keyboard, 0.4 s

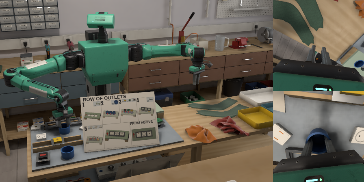R -435 900 1563, 0 100 0, -82 0 -58, 38. L 405 730 1880, 0 100 -1, -75 -1 -66, 20. Base. Camera 942, 0 39 92, 100 0 0

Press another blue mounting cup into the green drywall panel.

R> d15 r32 w7 z3
